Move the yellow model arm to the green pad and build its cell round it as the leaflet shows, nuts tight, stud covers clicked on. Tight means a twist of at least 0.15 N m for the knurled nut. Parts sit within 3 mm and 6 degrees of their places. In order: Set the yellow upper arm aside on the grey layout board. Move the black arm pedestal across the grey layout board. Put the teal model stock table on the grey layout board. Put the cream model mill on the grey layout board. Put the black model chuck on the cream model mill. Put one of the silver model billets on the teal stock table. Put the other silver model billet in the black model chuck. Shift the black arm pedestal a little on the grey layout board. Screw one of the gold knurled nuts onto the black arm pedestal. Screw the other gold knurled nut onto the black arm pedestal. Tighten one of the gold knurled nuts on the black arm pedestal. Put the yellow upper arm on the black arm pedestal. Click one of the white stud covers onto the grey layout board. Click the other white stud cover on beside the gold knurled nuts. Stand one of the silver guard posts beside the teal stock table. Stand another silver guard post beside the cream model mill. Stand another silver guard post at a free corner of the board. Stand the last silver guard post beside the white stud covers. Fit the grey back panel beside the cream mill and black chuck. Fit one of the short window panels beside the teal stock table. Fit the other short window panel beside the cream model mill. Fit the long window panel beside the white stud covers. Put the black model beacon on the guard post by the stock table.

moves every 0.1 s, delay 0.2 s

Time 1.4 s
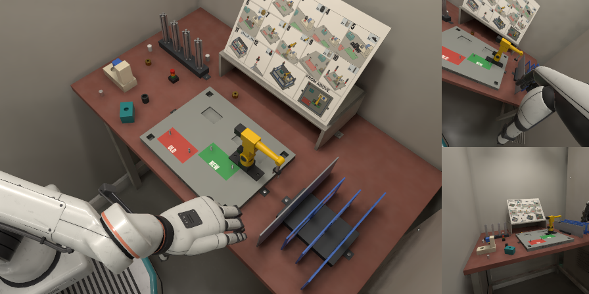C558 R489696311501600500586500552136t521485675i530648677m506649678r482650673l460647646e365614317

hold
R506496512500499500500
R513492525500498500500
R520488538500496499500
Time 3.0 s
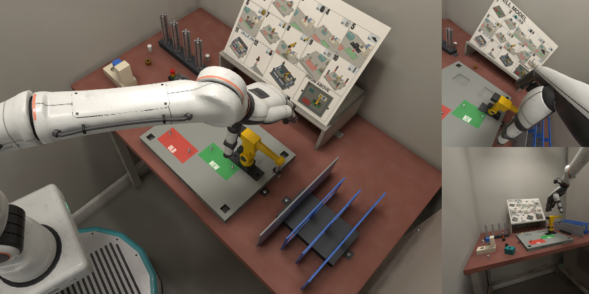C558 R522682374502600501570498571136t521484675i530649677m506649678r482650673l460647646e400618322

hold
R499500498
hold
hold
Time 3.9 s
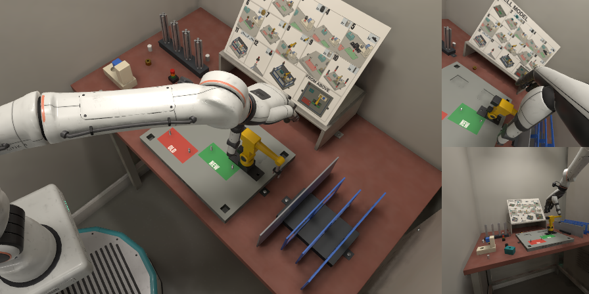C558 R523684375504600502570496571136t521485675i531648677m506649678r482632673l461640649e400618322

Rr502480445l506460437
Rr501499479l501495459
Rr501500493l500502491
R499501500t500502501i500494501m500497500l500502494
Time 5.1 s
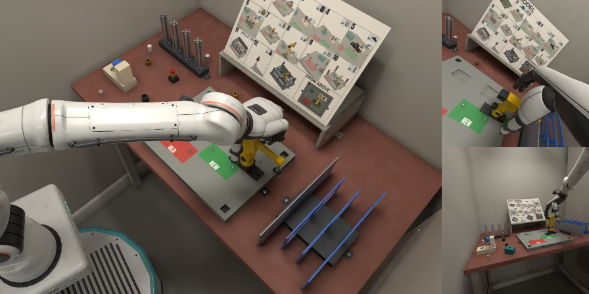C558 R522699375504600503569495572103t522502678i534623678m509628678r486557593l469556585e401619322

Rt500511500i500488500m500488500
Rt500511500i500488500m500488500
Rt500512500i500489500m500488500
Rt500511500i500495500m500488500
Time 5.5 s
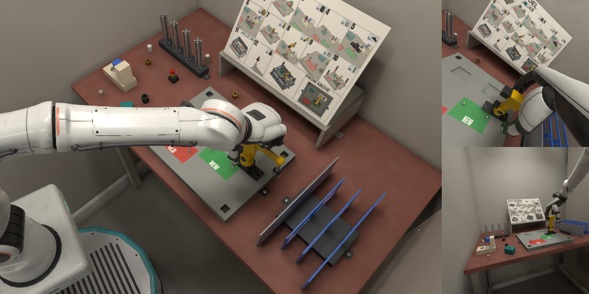C558 R522701375504600503569495572077t522511677i534606678m509611678r486557593l469556585e401619322

Rt500511500i500496500m500495500
R498498499t500511500m500496500
Rt500511500
Rt500502500i500498500m500497500
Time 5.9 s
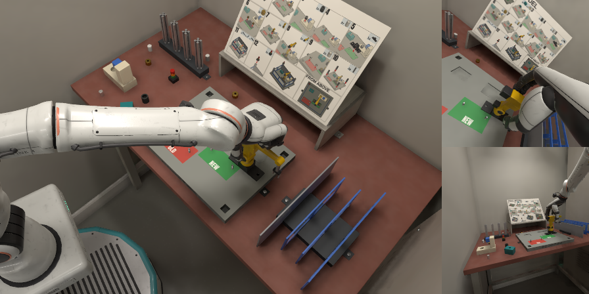C558 R522701375504600503569495572056t522523677i534600678m509601678r486557593l469556585e401619322

Rt500508498i499495499m500494498r500501498l501500497
Rt500504500i500501500m501500500r500501500l501500500
Rt500510500i500496500m500496500r500500501
Rt500509501i501492501m500492501
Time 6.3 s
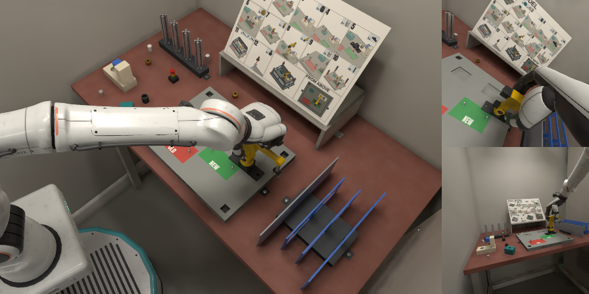C558 R522700375504600503569495572043t522532676i533596678m509596677r486557592l470556583e401619322

Rt500511500i500489500m500489500
Rt500511500i500493500m500490500
Rt500500499i500498499m500500499
Rt500507497i499496498m500498498r500500497l500500498
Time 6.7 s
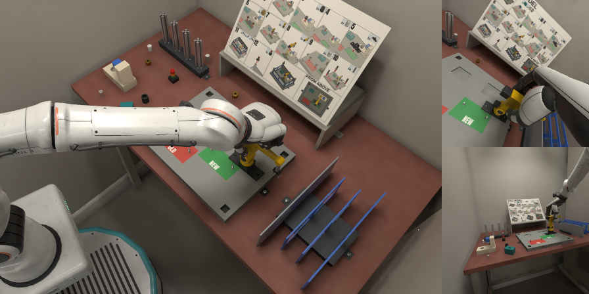C558 R522700375504600503569495572024t522543677i534588678m509588678r486557594l470556585e401619322

Rt501515495i498492497m500494496r500500496l500500496
Rt502520494i498490497m500491497r500500496l501500496
Rt502518495r500500496l501501496
Rt502518495i499489497m499491497r500500496l501501496
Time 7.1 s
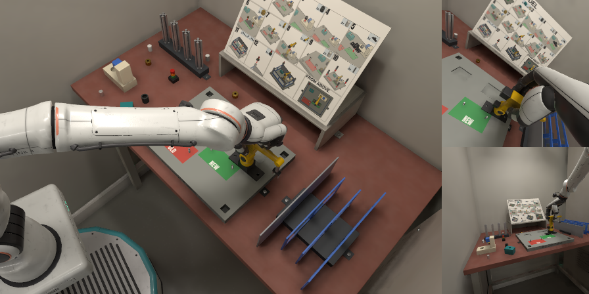C558 R522701375504600503569495572021t522545676i533587677m509588677r486557590l470556581e401619322

Rr499500496
Rt502519494r499501496l500501497
Rr500501496l500501497
R499498500
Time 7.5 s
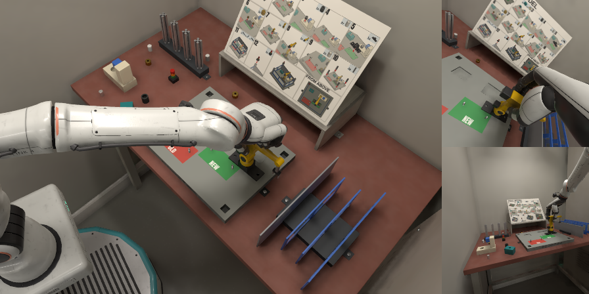C558 R522700375504600503569495572021t522545676i534587678m509587677r486557586l470557578e401619322

R499493500r500501496l500501497
R499486499
R498480499
R496477500r499502499l500501499
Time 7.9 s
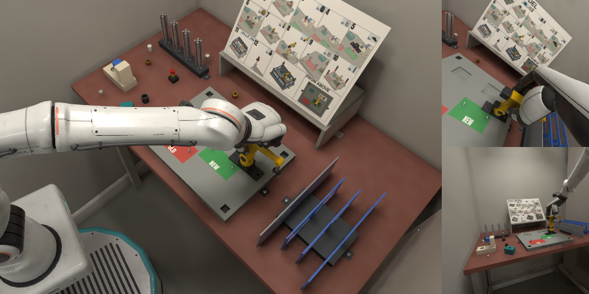C558 R522698375504600503569495572021t522545676i534587678m509587677r486558581l469558574e400618322

R484478505
R466482512500501500500
R451490517r500502499
R444497519499501500500
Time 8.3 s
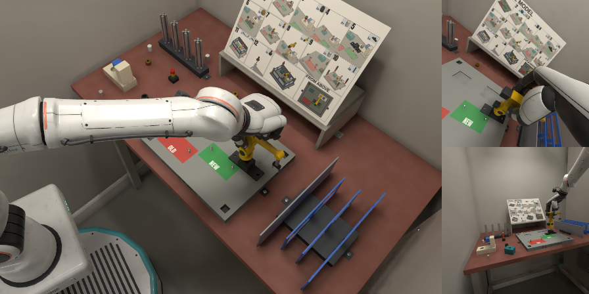C558 R517691376505600504569494572021t522545676i534587678m509587677r486559580l469559573e393616321

R440502520
R440503520
R441503519500500501500
R440503520500501502500
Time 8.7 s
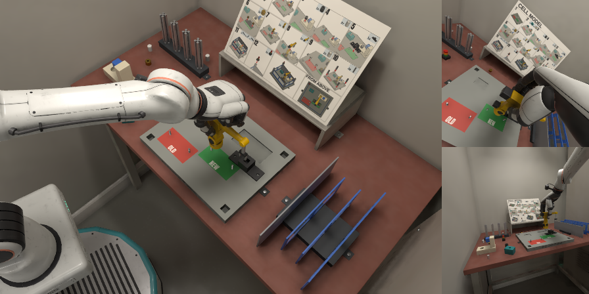C558 R490690386505600503571494570021t522545676i534587678m509587677r486561579l469560573e373613316

R442503520
R442504520500500501500
R446507518500500501500
R451510516
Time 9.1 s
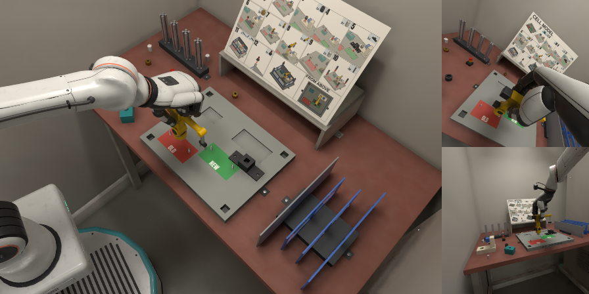C558 R465692395505600503572494569021t522545676i534587678m509587677r486561579l469560573e359615306

R464514512
R480517506500500502500
R493515502
R499506500500500501500
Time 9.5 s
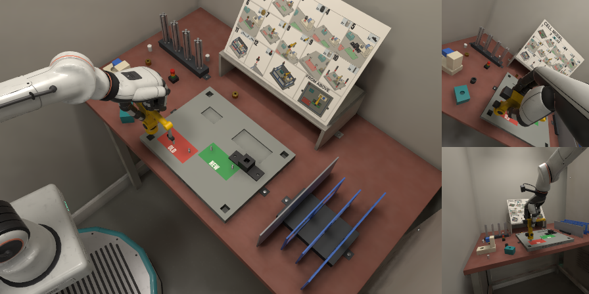C558 R449699400505600502572495569021t522545676i534587678m509587677r486561579l469559573e356616298

hold
hold
hold
hold
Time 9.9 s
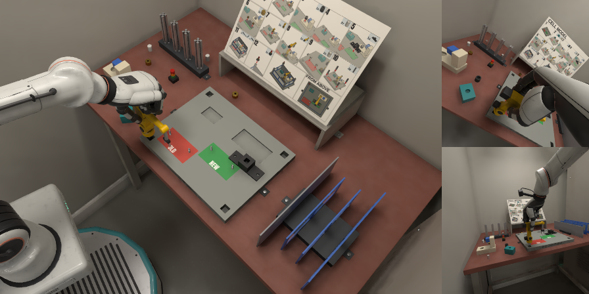C558 R449700401504600502572495569021t522545676i534587678m509587677r486561579l469559573e356616299

R501499500
R502500499
hold
hold
hold
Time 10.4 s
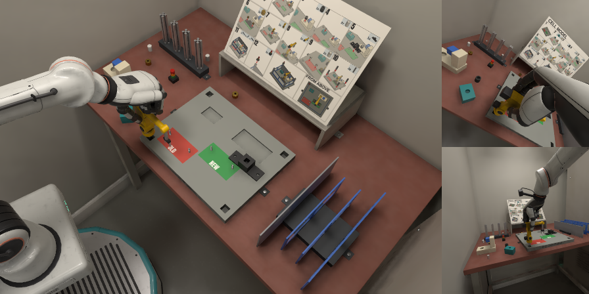C558 R449701401504600502572495569021t522545676i534587678m509587677r486561579l469559573e356616299

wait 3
R500500500
R500502501
R500504501
R500505501
R500504500
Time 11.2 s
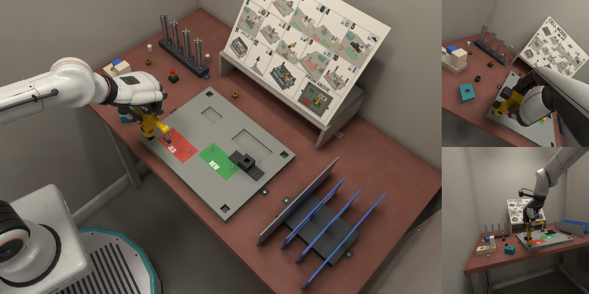C558 R449702401504600502572495569021t522545676i534587678m509587677r486561579l469559573e357616300

R500504499
R500504499500501500500
R500505499
R499505499
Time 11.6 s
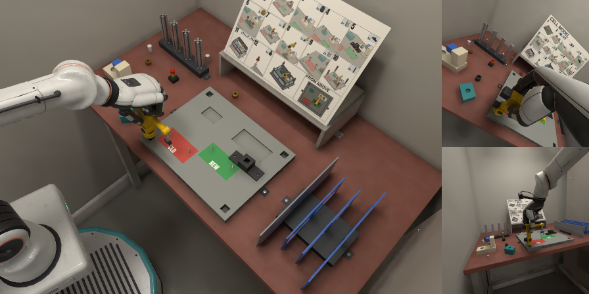C558 R449704401504600502572495569021t522545676i534587678m509587677r486561579l469559573e358616300

R500504499
R500504500
R500504500
R500505499
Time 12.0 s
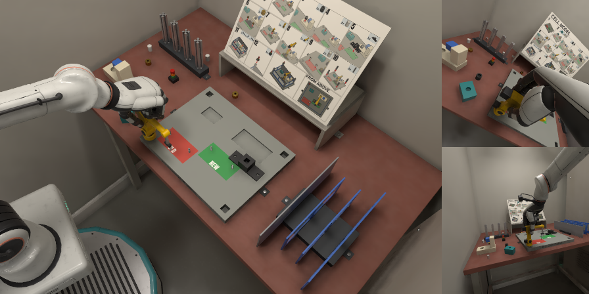C558 R449707401504600502573496568021t522545676i534587678m509587677r486561579l469559573e358616301

R500503499
R500501499
hold
hold
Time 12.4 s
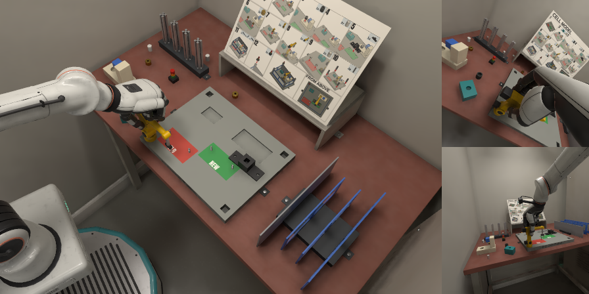C558 R449708401504600502573495568021t522545676i534587678m509587677r486561579l469559573e358615301

Rt501510497i499494498m500495498
Rt500501500i500499500m500499500
Rt500499500i500501500m500501500
Rt500499500i500502500m500502500
Rt500499500i500502500m500502500
Rt500498500i500503500m500503500
R500498500t500491500i500509500m500509500r500499502l500499502
R500495500t500486500i500514500m500514500r500497509l501497507
R500483499t500482500i500517500m500517500r500499507l500498505
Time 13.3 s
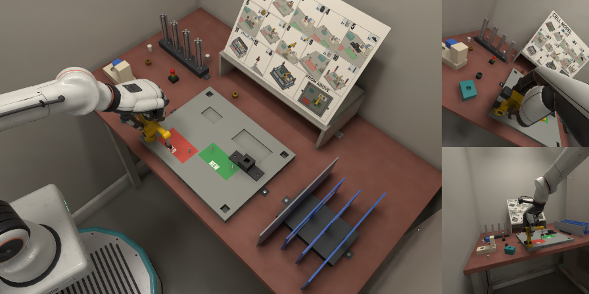C558 R449708401504600502573496568031t521541676i534592678m509592677r486561580l469559573e358616301

R500471499t500486500i500515500m500514500r500499504l501498508
R500466499i500509500r500500503l501499506
R500470500l501498504
R501482500r500500503l501500502
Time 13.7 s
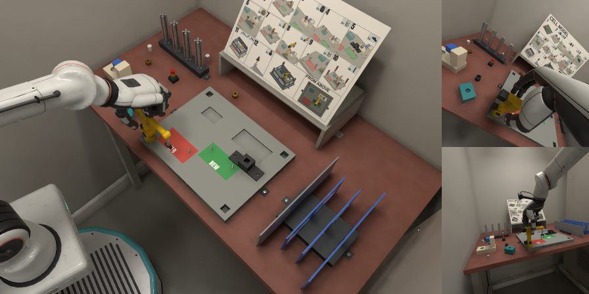C558 R449698401504600503573495568067t521522676i534611678m509611678r486559587l469556582e356616299

Rr500500503l500500501
hold
Rr500500503
Rt500499501r500499502
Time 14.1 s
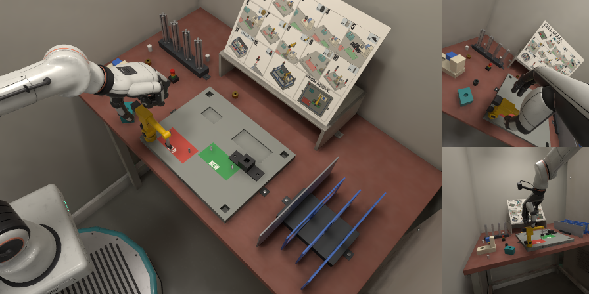C558 R449694401504600502573495568069t521521676i534612678m509612678r486558591l469556584e356616298

Rt500496501i499506501m499494498
Rt500485502i495518502m498471483
Rt500475501i491527501m499454456
Rt501474500i491524499m500459443
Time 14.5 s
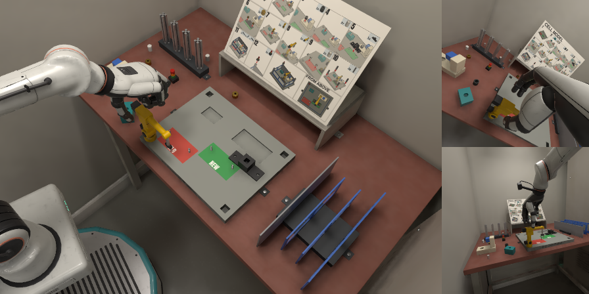C558 R449694401504600502573495568073t521516677i533619679m508602673r486557593l469556584e356616298

Rt500478497i492518496m502479453
Rm501498475
Rm501500487
Rm500500493
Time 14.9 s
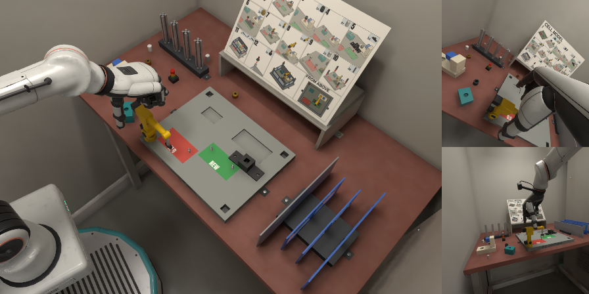C558 R449694401504600502573495568098t521486676i522648677m508563611r486557593l469556584e356616298

hold
R501498499t500507501i500497501
R508491497t500513501i500492502
R519484494t500515501i500489502
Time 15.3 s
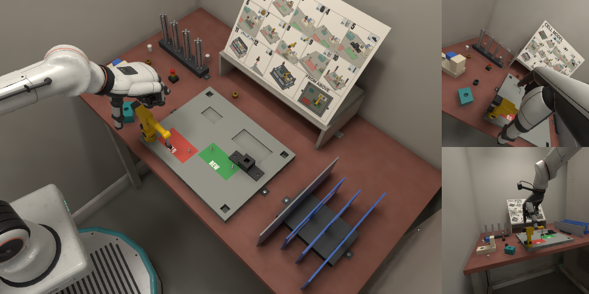C558 R449693401504600502573495568097t521486676i521648676m509562606r486557593l469556584e356616298

R536484489500499501500t500513500i500489501
R550490485t500512500i500489500
R557500483500499501500t500513500i500490500
R558510482500499500500t500514500i500490499
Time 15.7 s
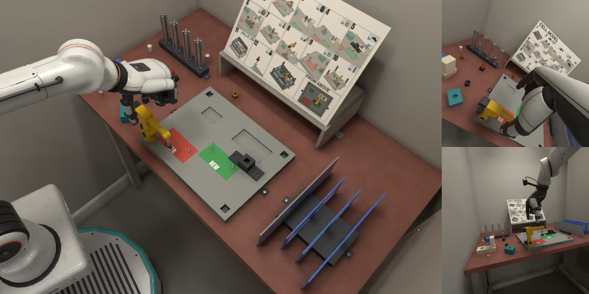C558 R466688396503600502572497570069t521506677i521631678m509562606r486557593l469556584e360615306

R556520483499499500500t500512500i500490500
R553528484t500510500i500489500
R546534486500499499500t500509500i500488500
R538536488500499499500t500508500i500489500
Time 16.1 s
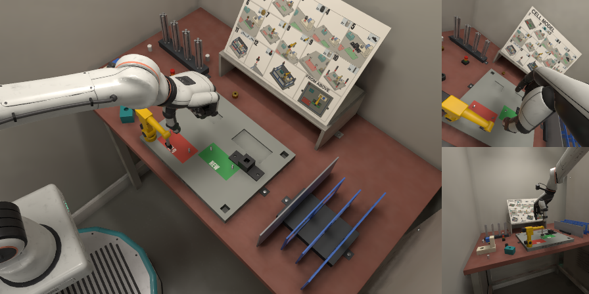C558 R490697389501600501570499571048t521521677i521618678m509562606r486557593l469556584e376614317

R524533492t500508500i500488500
R513528495t500502500i500493500
R504516498t500503499i500494499m500500499r500500499
R500505499t500499500i500498500m500501500r500500501
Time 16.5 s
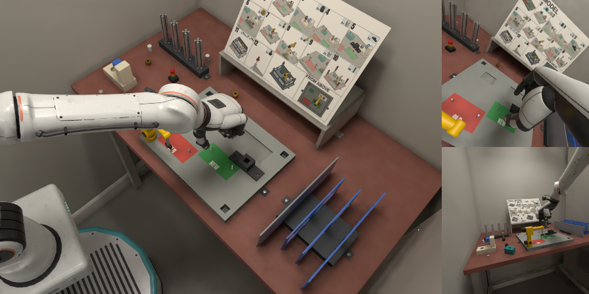C558 R500711386500600501570499572034t521528677i522606678m509562606r486557593l469556584e388615322

Rt500503500i500495500
Rt500503500m500500501
Rt500507499i500493499m500500499r500500499l501500499
Rt500501500i499499500m500500501r499500500l501500500
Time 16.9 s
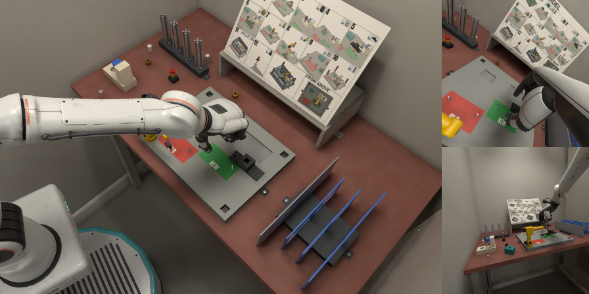C558 R500711386502600501570498571029t521531676i522601678m509562605r486557594l469556584e388615322

Rt500504500i500495499m500500499r500500499
R498499500t501511499i501488498m500500496r500500496l500501497
Rt500499500i500501500m500500501r500500501l500500501
Rm500500502r500500501
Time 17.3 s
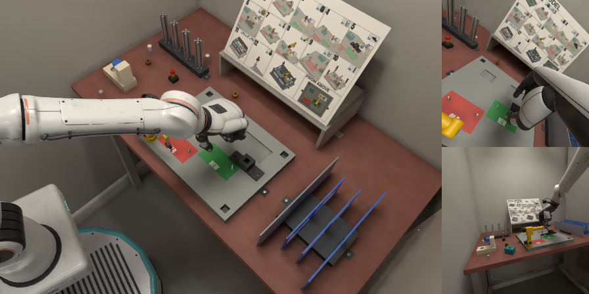C558 R500711386502600501570498571017t522539676i522593677m509562602r486557592l470556582e388615322

Rt499493501l500500502
Rl500500501
B502496500
B509486500
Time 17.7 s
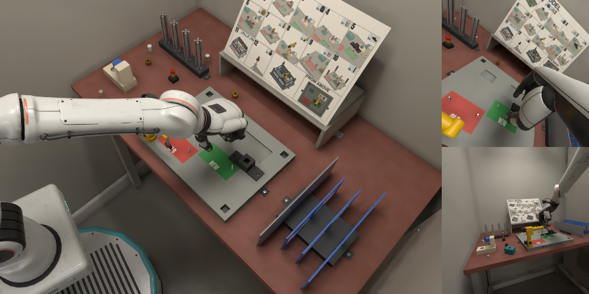C558 R500711386502600501570498571027t521532676i522600678m509562606r486557594l469556585e388615322

Rl501500500 B517472500
B523463500
B525460500
B523463500
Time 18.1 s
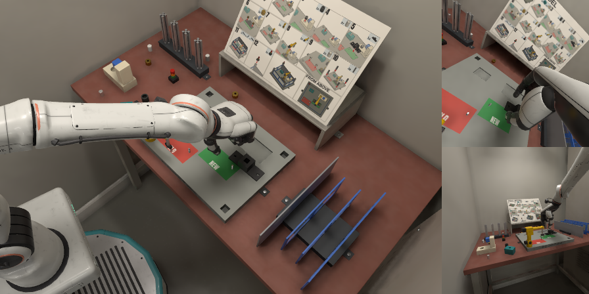C558 R513711380502600501570498571027t521532677i522600678m509562606r486557594l470556585e398615316

B515474500
B506489499
hold
hold
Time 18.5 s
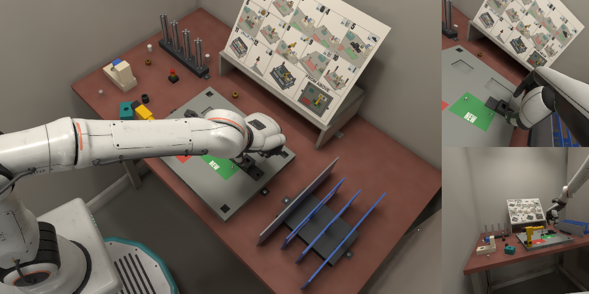C558 R523711374501600501570498571027t521532677i522600678m509562606r486557594l470556585e411615310

hold
hold
hold
hold
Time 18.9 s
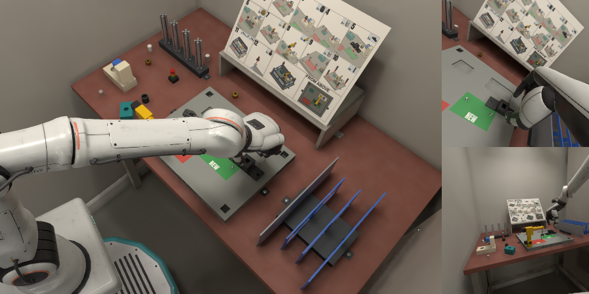C558 R522711375502600501570498571027t521532677i522600678m509562606r486557594l470556585e410615310

R501505499
R502510499
R502511499
R500509500
R499506499
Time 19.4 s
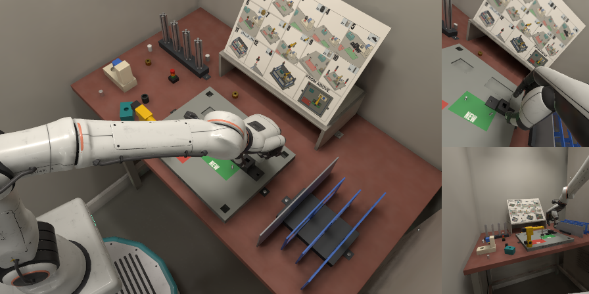C558 R523714375502600501570498571027t521532677i522600678m509562606r486557594l470556585e412616311

hold
hold
hold
hold
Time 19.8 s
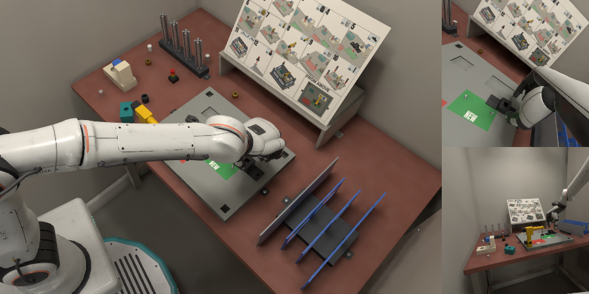C558 R523716375502600501570498571027t521532677i522600678m509562606r486557594l470556585e412616311

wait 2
R496508503
R493517506
R494521504
R497517501
R499511500
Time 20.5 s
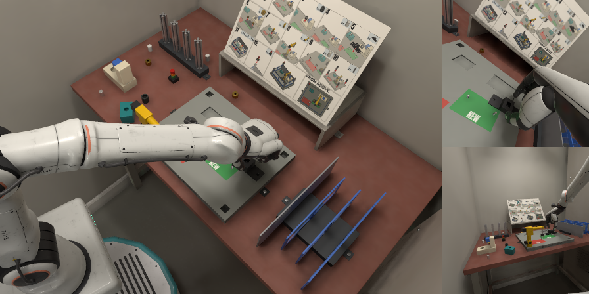C558 R521721376501600501570498571027t521532677i522600678m509562606r486557594l470556585e414616312

hold
R499499499
hold
hold
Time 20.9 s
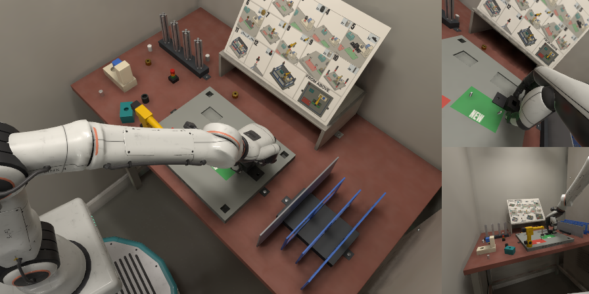C558 R521725377502600501570498571027t521532677i522600678m509562606r486557594l470556585e415616312

hold
Rt500506500i499496500
Rt500511500i499490500
Rt500512500i500489500
Rt500511500i501488500
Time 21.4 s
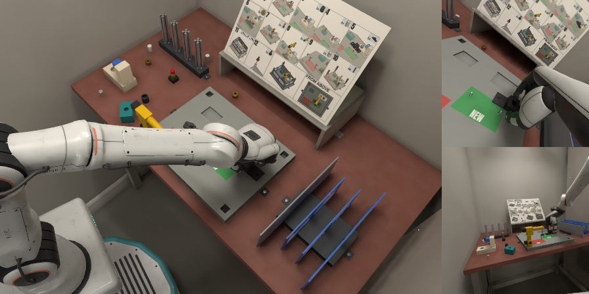C558 R521725377502600501570498571021t521537677i521597678m509561605r486557594l470556585e415616312

Rt501504499i501495499
Rt501515495i502485495m500500496r500500497l500500497
Rt503526491i504474491m500499495r500500496l501500496
Rt503529490i505472490m500500495r500500496
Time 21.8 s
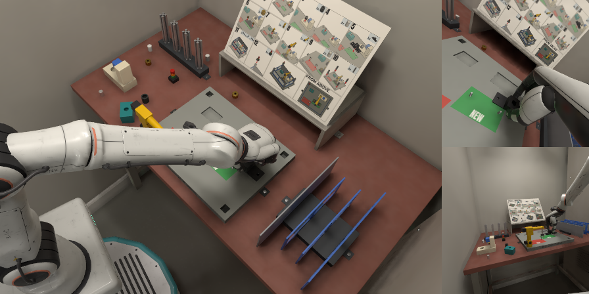C558 R521725376502600501570498571015t521541677i522592678m509562604r486557592l470556583e415616312

Rt503530490i505471490m500500495r500500496l501501496
Rm500500495r500500496
Rm500500496r500500496l501501497
Rm500500496r500501496l500501497
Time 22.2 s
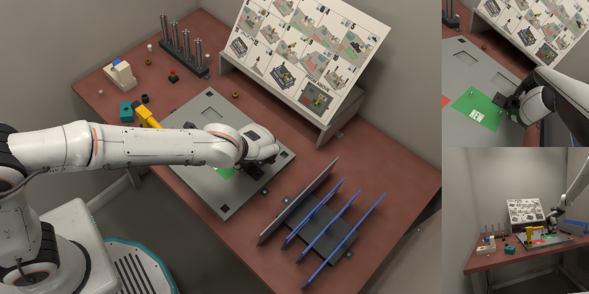C558 R521725376502600501570498571014t522542676i523592678m509562598r486557588l470557579e415616312

R499493499m500500496r500501496l500501497
R498484498
R492472492m500501496r499501496l500501497
R481462482
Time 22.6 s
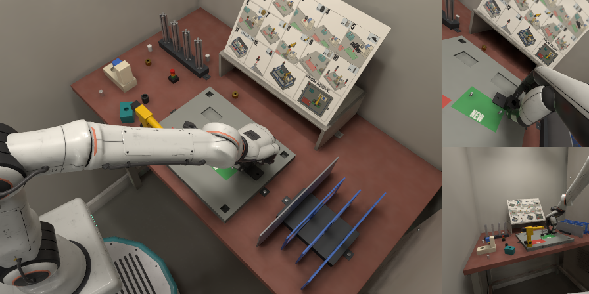C558 R521723376502600501570498571014t521542676i523592678m509562593r487558583l470558575e413616312

R470464472
R462477464500499500500m500502498r500502499l500501499
R461496463
R465514468
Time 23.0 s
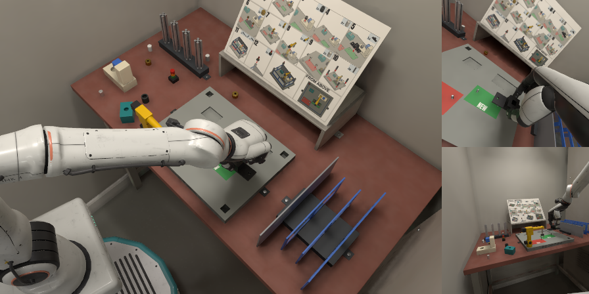C558 R507710363503600502570496572015t521542676i523592678m509564589r486559580l469559573e395613304

R475524476r499502499
R487524487
R496517495
R499507499
